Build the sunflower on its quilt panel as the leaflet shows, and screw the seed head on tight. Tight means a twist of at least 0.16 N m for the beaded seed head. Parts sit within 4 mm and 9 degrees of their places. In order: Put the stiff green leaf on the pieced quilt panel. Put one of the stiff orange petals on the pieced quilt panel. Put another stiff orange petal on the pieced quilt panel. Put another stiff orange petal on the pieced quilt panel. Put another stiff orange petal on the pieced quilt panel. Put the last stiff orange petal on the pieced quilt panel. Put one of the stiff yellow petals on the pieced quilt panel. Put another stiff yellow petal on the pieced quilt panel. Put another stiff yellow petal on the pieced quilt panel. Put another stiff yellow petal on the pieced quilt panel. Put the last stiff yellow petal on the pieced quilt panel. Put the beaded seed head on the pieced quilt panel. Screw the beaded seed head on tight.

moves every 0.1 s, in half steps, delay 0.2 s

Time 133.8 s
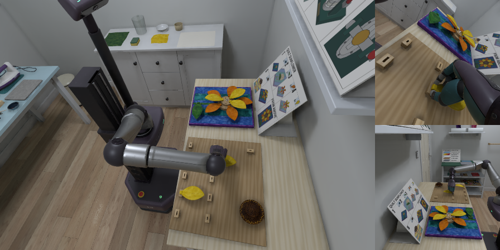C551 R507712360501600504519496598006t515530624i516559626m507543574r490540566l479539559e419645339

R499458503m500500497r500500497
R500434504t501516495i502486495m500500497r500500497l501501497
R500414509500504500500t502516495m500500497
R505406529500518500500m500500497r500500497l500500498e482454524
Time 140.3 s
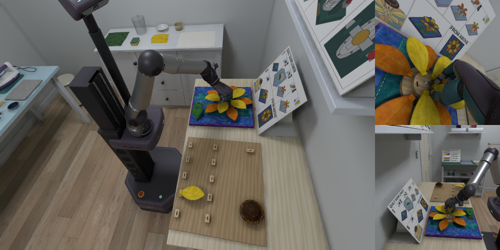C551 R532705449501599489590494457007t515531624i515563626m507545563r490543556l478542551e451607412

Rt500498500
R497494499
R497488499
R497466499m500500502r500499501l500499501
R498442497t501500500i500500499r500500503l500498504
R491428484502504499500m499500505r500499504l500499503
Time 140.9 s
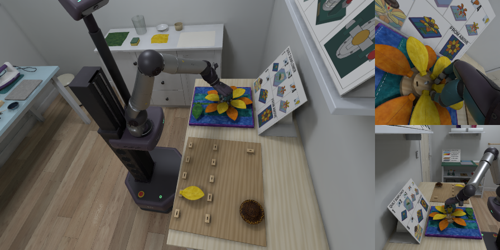C551 R531704450501599489590494457011t514529624i515565626m507545563r490543556l478542551e451606412

R482428469502508499500t500501500m499497506r501497505l501499505
R464444437502518499500m499499507r500498506l501499504
R447466403502528499500t500499500i500501500m500500505l501499504
R431486374502538499500m500501504r500501503
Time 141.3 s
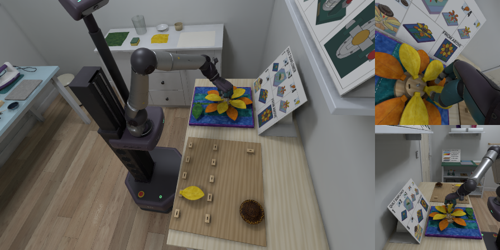C551 R531694448502599489589494455010t515529624i515565625m506543567r490541561l478540555e444603412

R421496356502544499500r500500502
R417498349502546499500m500500502
R416498345502548499500
R417498342503548498500
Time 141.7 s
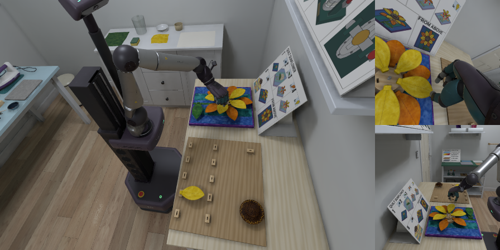C551 R521690429501600490579494439012t515528624i515566625m506543573r490540565l479539559e428598412

R418498340503546498500
R415498339502546499500
R413496343502546499500
R414496344501548497500
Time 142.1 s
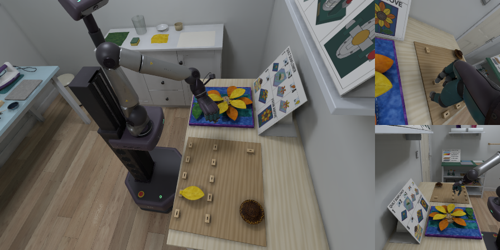C551 R507690403499600492559494420012t515528624i515566625m506543574r490540566l479539559e412597417

R415494346501548497500
R417494347501548497500
R420496347501546497500
R422498347501546497500
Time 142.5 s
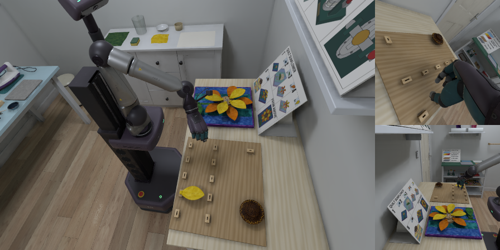C551 R493689377499600494535495407012t515528624i515566625m506543574r490540566l479539559e405597421

R421502345499546498500
R423508344499546498500
R425514347498546497500
R435532369498538497500
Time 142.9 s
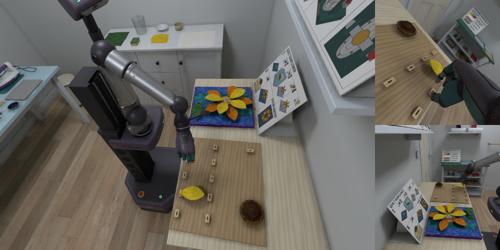C551 R480689351499600496509496401012t515528624i515566625m506543574r490540566l479539559e408597420

R446552397499530498500
R464566437499520498500e538508437
R480568470
R492554491
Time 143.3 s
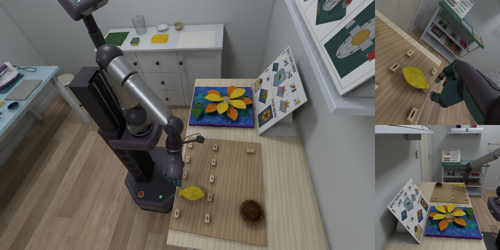C551 R469694329500600496486496401012t515528624i515566625m506543574r490540566l479539559e416597411

R497536499498500501500
R500520500
hold
hold
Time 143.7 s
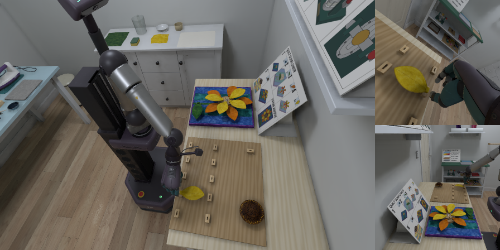C551 R466703325500600496481496402012t515528624i515566625m506543574r490540566l479539559e420598404

hold
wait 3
R499500503
hold
hold
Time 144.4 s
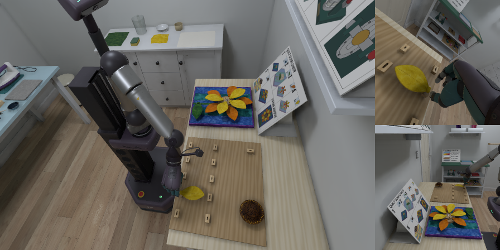C551 R467705325499600495482495402012t515528624i515566625m506543574r490540566l479539559e421598403

hold
R502510499
R505522497502500499500
R505532497
R503534498
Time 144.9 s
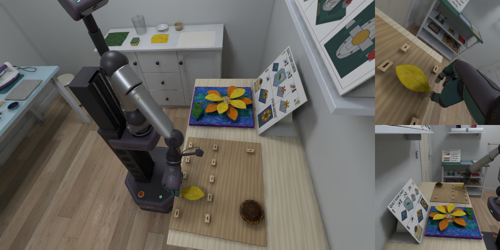C551 R467705325499600495482495402012t515528624i515566625m506543574r490540566l479539559e421598403

R500528500
R497520499
R497510499
hold
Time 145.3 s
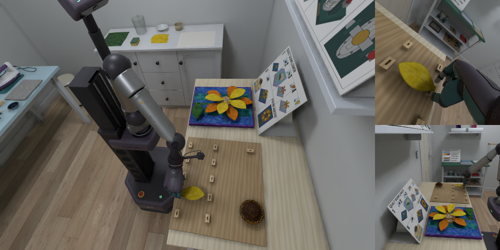C551 R468710324499600496482496402012t515528624i515566625m506543574r490540566l479539559e424599399

hold
hold
Rt500504500i500496500
hold
Rt500504500i500496500
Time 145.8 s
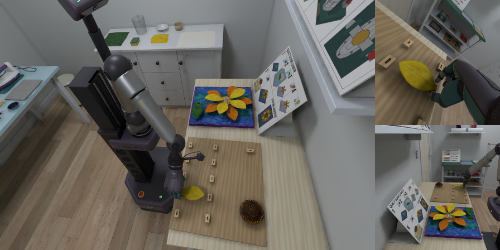C551 R467712324500600496482496402012t515528624i515566625m506543574r490540566l479539559e425600399

Rt500504500i501495500
Rt500499500
Ri501495500
Rt500504499i500497499
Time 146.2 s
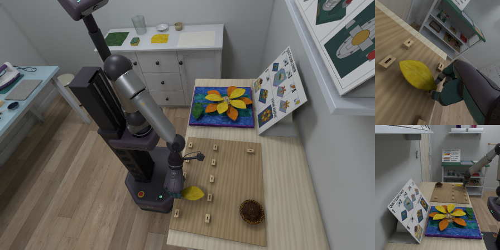C551 R467712324500600496482496402005t515532624i515561625m506543574r490540566l479539559e425600399

Rt501510497i501492497m500500498r500501498l500500499
Rt501515496i502488495m500500497r500500497l501500497
Rt501515496i502487495m500500497r500500497
Rm500500497r500500497l501501497
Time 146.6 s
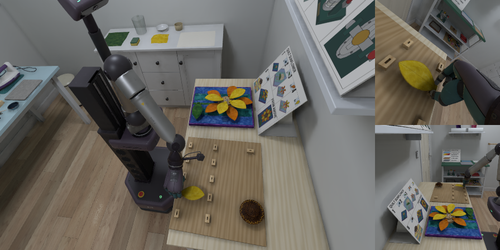C551 R467712324500600496482496402004t515532624i516559625m506543574r490540566l479539559e425600399

R498496501m500500497r500500497
R498488501m500500497r500500497l500500498
R498466501m500500497r500500497l500500498
R500444500
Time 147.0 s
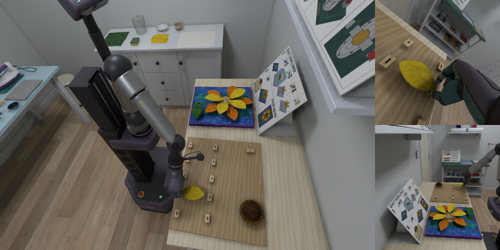C551 R467712324500600496482496402003t515533624i516558625m506543570r490540562l479540555e425600399

R502420503500498500500m500500497r500501497l500501498
R506408515500494500500
R521408545500482500500m500500497l500501498
R537422578500470500500
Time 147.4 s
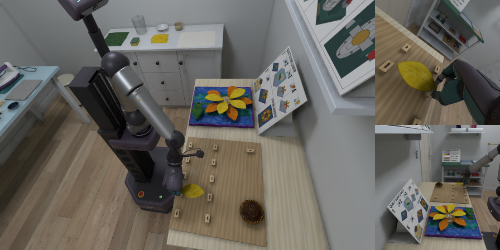C551 R468704324500600496482496402003t515533624i516558625m507544567r490540558l479540553e421598403

R553446610500456500500m500501498r500501499l500501499
R565466631501446497500
R574484642501440497500
R579492646501440497500r499502499
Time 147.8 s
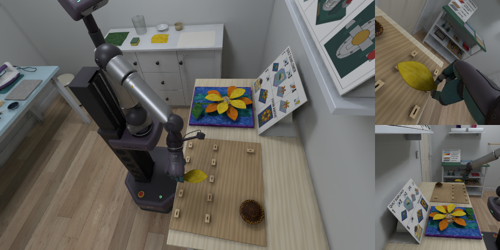C551 R473691335500600495496495400003t515533624i516558625m507544564r490541557l478541551e412597415

R580500648502440499500
R579502651503438498500
R577502652502438496500
R575502653502438496500
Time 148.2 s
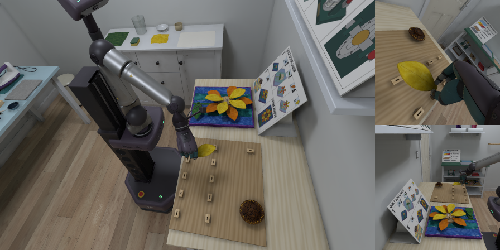C551 R486688359503600496530495405004t515533624i516558625m507545563r490543556l478542551e404597424

R574502651502438496500
R574502651503438498500
R573502652503438498500
R572500655503438498500
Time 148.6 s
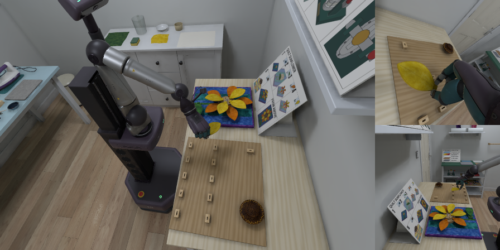C551 R499689385505600498561495421004t515533624i516558625m507545563r490543556l478542551e401597425

R571500653503438498500
R570498651503438498500
R572498650504438500500
R573498649506438499500
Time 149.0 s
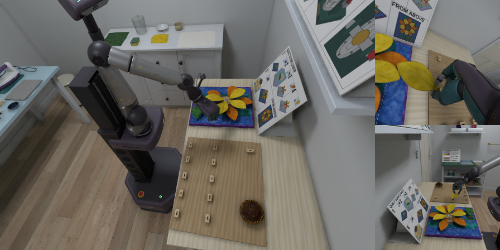C551 R511689410506600501585495448004t515533624i516558625m507545563r490543556l478542551e405597420

R572500650506438499500
R566502649505440497500e602512461
R560502638503444498500
R554504619503452498500
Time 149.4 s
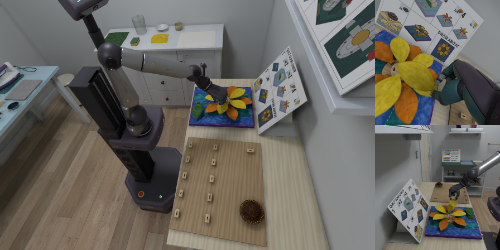C551 R523689436505600505598496481004t515533624i516558625m507545563r490543556l478542551e417597415

R539516586503464498500
R523534553503478498500
R510550526502488499500
R503556510
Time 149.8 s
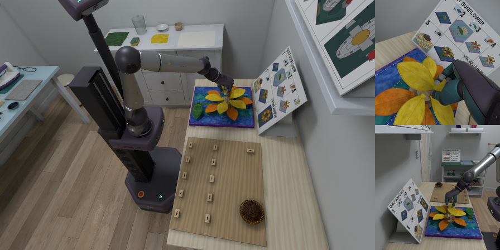C551 R532690457503600507599496510004t515533624i516558625m507545563r490543556l478542551e434600410

R499546503
R500530500
hold
hold
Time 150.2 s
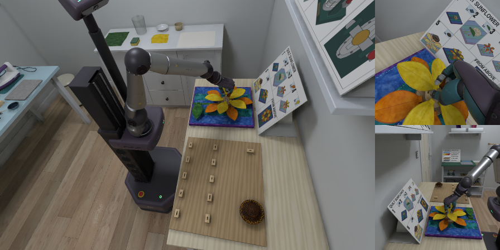C551 R534698460503600508599496516004t515533624i516558625m507545563r490543556l478542551e441602410

hold
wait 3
R496498498t502514495i502489496
hold
hold
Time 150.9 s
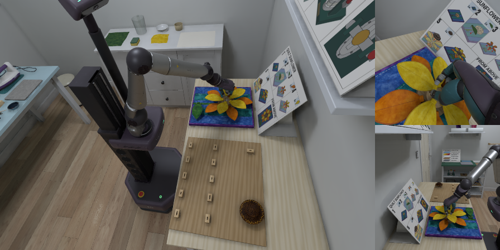C551 R534700461503600508599496515004t515533624i516558625m507545563r490543556l478542551e442602411

hold
hold
R496498498504502500500
R494500497507504501500
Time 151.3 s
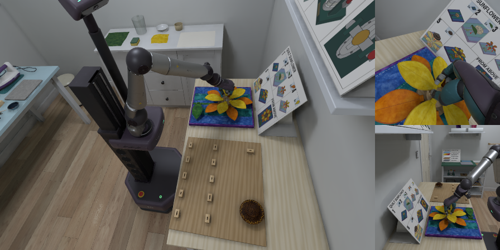C551 R534700460503600508599496515003t515534624i516559625m507545563r490543556l478542551e441602411

R494504497
R495508498
R497510499
R497512499
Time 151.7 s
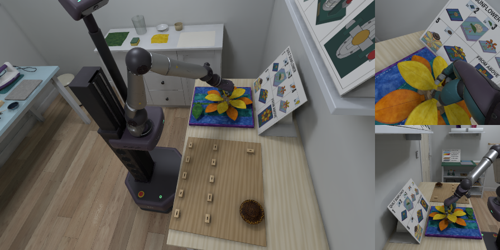C551 R533701460503599511599495514003t515534624i516559625m507545563r490543556l478542551e441602411

R497512499
R497514499
R496514498
R498514497
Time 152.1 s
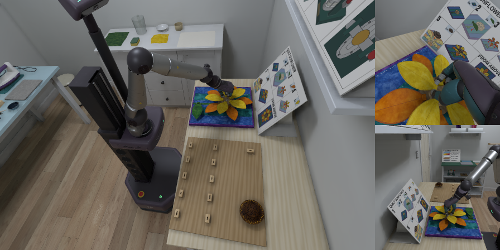C551 R533703461503599511599495514003t515534624i516559625m507545563r490543556l478542551e442602411

R497510499
R499506498
hold
hold
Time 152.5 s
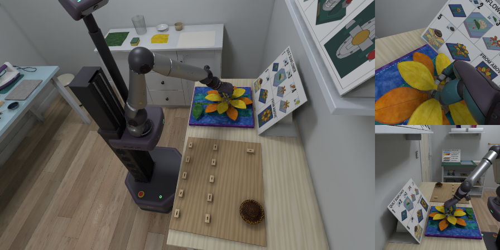C551 R533705461503599511599495514003t515534624i516559625m507545563r490543556l478542551e443603412

R499498498
hold
hold
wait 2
Rt501507498i501493498
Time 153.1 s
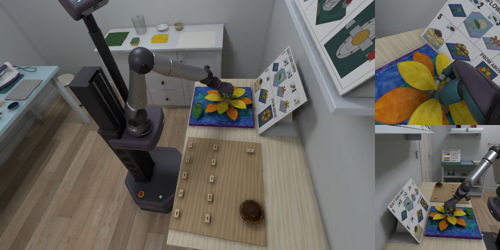C551 R533705461503599511599496514003t515534624i516559625m507545563r490543556l478542551e443603412

Rt499500500i500499500
Rt500498500i500502500
Rt500498500i500502500
R497500499
hold
R497498499t500499500
R496496498
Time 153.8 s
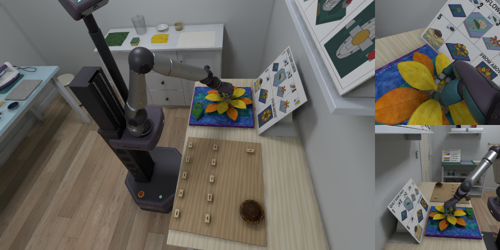C551 R533705461503599511599495514007t515532624i516562625m507545563r490543556l478542551e443603412

R496484498
R496466498i500501500m500500501
R498458497500496500500
R499464494500492500500m500500502r500498502l500499502
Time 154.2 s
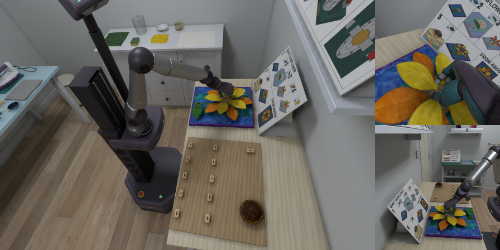C551 R533705460503599511599496514007t514531624i516562625m507545563r490543556l478542551e443603412

R504478486497478499500t501503501i500496500m500499511r500497510l501497509
R509488476495460498500
R514494464492440498500t500503501i500495500
R516496456491426496500t500505500i500495500
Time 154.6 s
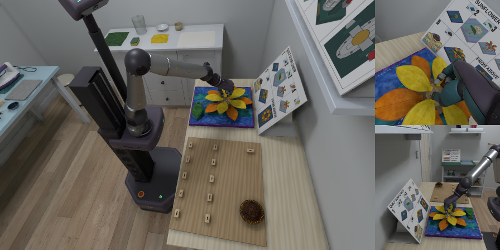C551 R533699460503599510598496518007t515531624i516562626m507544567r490541559l478540554e441602408

R517496453490424494500t500505500i500495500
R514496460493434492500t500506500i501495500e549588364
R508500470496452493500t500505500i501495500
R504506482498472497500
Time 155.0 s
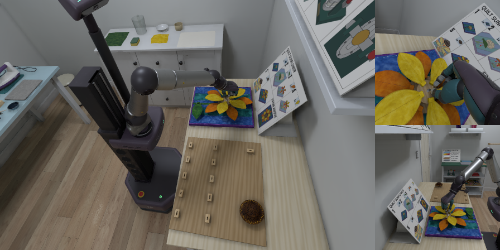C551 R536699453501600505585497553000t515537625i516556626m507544574r490540566l479539560e448611387

R502508492499486498500t501506498i501494498m500500499l500500499
R501508497t501511496i502488496m500500497r500500498l500500498
Rt501516494i502484494r500500497l501500497
Rm500500497l501501497
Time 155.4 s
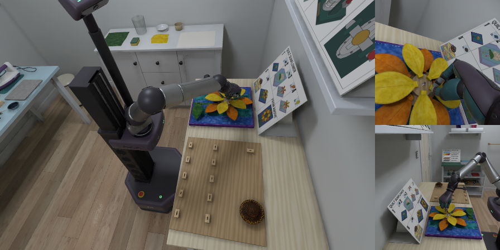C551 R537699449503600504571496570000t515540625i517552626m507544574r490540566l479539560e453620374

Rt502514495i503486495m500500497r500500497
Rt502510497i502492497m500500497r500500497l501501498
Rt501506499i500496499m500500497r500501498l500501498
Rt500503500i498501500m499500500r500501501l500500501
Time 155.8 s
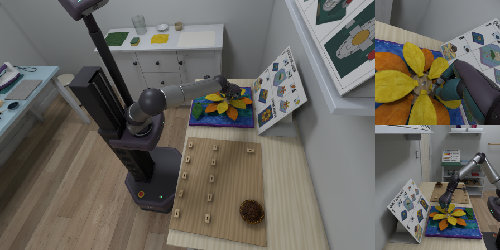C551 R538700449503600503570496571000t514541624i517550625m507544570r490540562l479539556e453621374

Rm500500503r500500503l500499503
Rm500500505r500499504
Rl500500502
Rr500500502l500500502
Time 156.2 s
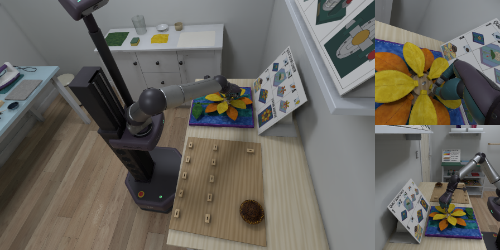C551 R538700449503600503570496571000t514539626i517551625m506544569r490541562l479540556e453621374

Rm500500501
Rm500500501r500500501
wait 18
Ri500499500
hold
Rt501511496i501491497m500500499r500500499l500500499
Rt502513496i502489496m500500497r500500497l501500497
Rt502512496i502488496
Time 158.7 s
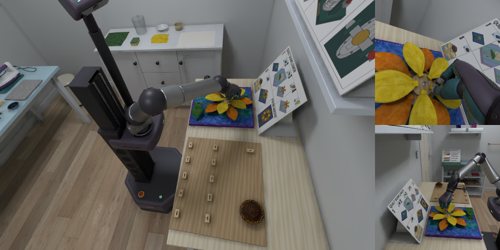C551 R538700449503600503570496571000t514541625i516552626m506544574r490540566l478539559e453621374

Rt502512496m500500497r500500497l501501497
Ri502489496m500500497r500500497l500500498
Rt502511496m500500497l500500498
Rm500500497r500501498l500501498
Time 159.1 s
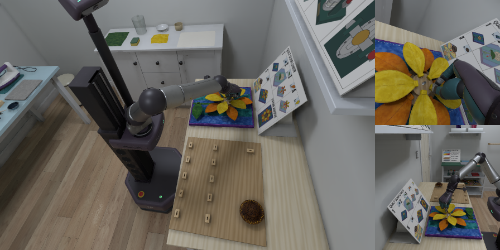C551 R538700449503600503570496571000t514542625i517551626m506544570r490540562l479540556e453621374

Rt502512496i502488496m500500497r500501498
Rt502513495i502487495m500501498l500501499
Rt502512496i502488496r500501498l500501499
Rt501502500i499500500m500500501r500501500l500500501
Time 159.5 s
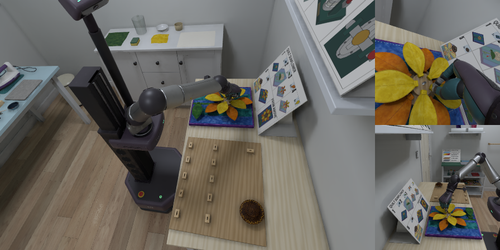C551 R538700449503600503570496571000t514542625i517551626m506544566r490541559l479541554e453621374

Rm500499504r500500503l501499503
Rt501504499i499499500m500499506r500499505l501498504
Rt502512496i502490497m500500502r500500502l500499502
Rt502512496i502489496m500500499r500500499l500500499
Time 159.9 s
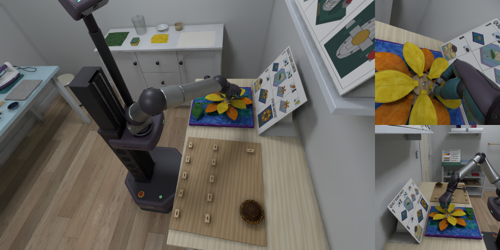C551 R538700449503600503570496571000t514540625i516552626m506544568r490541561l479540555e453621374

Rt502513496i502488496m500500497r500500497
Rt502512496i502488496m500500497r500500497l501501498
Rm500500497r500501498l500501498
Rt502510497i501491497
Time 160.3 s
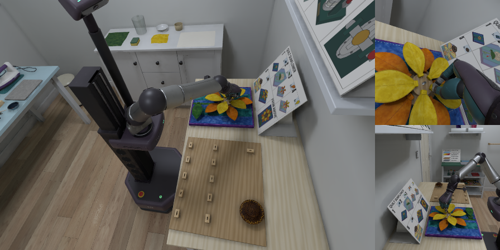C551 R538700449503600503570496571000t514542625i517552626m506544568r490541560l479540555e453621374

Rt502508497i500492497m500500501r499500500
Rr500500501l500500501
Rt502506498i501495499m500500503r500500502l501499502
Rt501503499i500501500m500500504r500499504l501499503
Rt501504499i500499500m500500504r500499504l501499503
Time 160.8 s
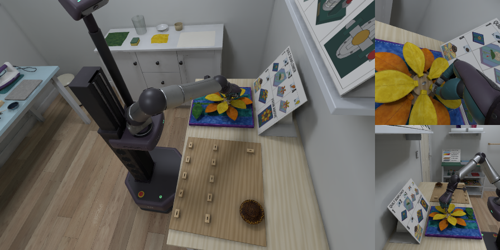C551 R538700449503600503570496571000t514540625i517550625m506544567r490541559l478541554e453621374

Rt503517494i503485494m500501500r499500500l500501500
Rt503518494i503483494m500500497r500500497l500500498
R500500500t502516494l500500498
R505502502t502512495i497488495m500500497r500501497l500501498
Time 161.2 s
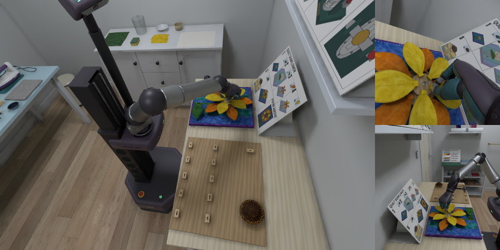C551 R538700449503600503570496571000t514542625i518552626m506544571r490541563l479540557e453621374

R508504502t502496501i493504501r500501499l500501499
R505506502t503494502m500500502r500500502l500500501
R503510501i497504501m500499505r500499504l501499503
R500512500t507500501i499500500r500499504l501499504
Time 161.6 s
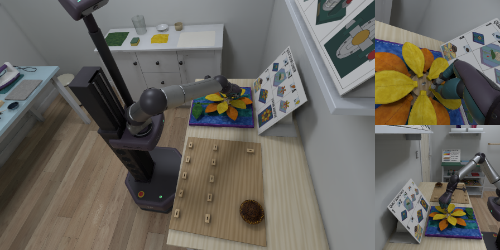C551 R538701450503600503570496571000t510548622i520547624m506544567r490541559l478541554e454621374

R498512501t507503500i500498499
Rt508511497i502490496m500500497r500501498l500500498
Rm500500497
Rt508509497i501492496m500500497r500500497
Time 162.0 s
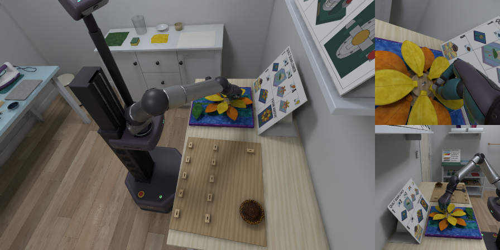C551 R539702450503600504570495571000t508546623i517546624m506543572r490540564l479540558e455622374

Rt506495502i497506502m500501500r499500500l501500500
Rm500500502r500500502l500500502
Rt508510497i501492497m500500501r500500501l500500501
Rt508511497i501493497m500500497r500501498l500501498
